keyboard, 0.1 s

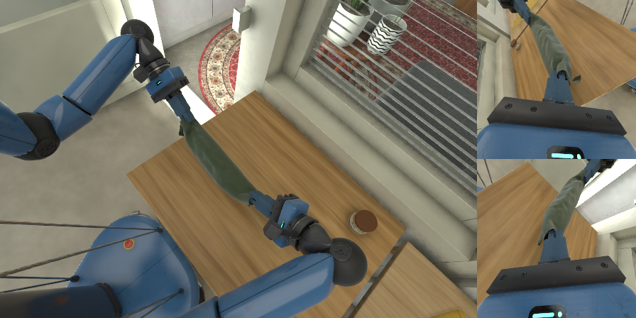R 93 540 164, -54 54 64, 19 -67 72, 2. L -84 539 374, 54 54 -64, -75 66 -8, 2. Base. Camera 679, 9 90 43, 100 -9 0

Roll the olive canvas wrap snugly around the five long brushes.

R> d6 w6 x2 L> d6 w5
